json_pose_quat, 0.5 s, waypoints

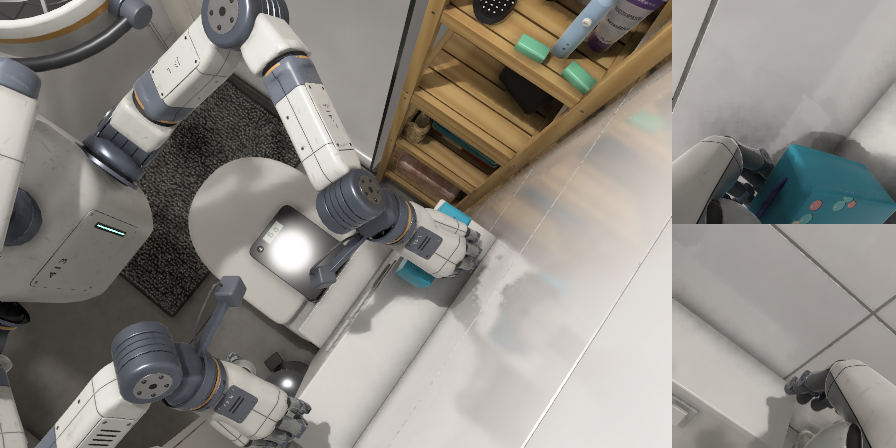R 442 22 1127, 0 0 -100, 100 0 0, 96, tips 15 -12 123, 21 106 124, 4 106 125, -13 107 122, -28 104 102. L 518 317 1094, 7 36 -93, -100 2 -7, 46, tips 16 -16 124, 21 -76 125, 5 -77 125, -13 -77 121, -27 -84 110. Camera 456 157 1840, -10 13 -99, 81 59 0
{"right": {"position": [0.442, 0.022, 1.127], "rotation": [0.000, -0.707, -0.707, 0.000], "gripper": 0.096, "thumb": [0.015, -0.012, 0.123], "index": [0.021, 0.106, 0.124], "middle": [0.004, 0.106, 0.125], "ring": [-0.013, 0.107, 0.122], "little": [-0.028, 0.104, 0.102]}, "left": {"position": [0.518, 0.317, 1.094], "rotation": [0.158, -0.692, 0.697, 0.105], "gripper": 0.046, "thumb": [0.016, -0.016, 0.124], "index": [0.021, -0.076, 0.125], "middle": [0.005, -0.077, 0.125], "ring": [-0.013, -0.077, 0.121], "little": [-0.027, -0.084, 0.110]}}

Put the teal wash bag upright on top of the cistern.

{"left": {"position": [0.528, 0.315, 1.077], "gripper": 0.031, "thumb": [0.017, -0.045, 0.117], "index": [0.021, -0.059, 0.121], "middle": [0.005, -0.070, 0.124], "ring": [-0.013, -0.073, 0.121], "little": [-0.028, -0.083, 0.110]}}
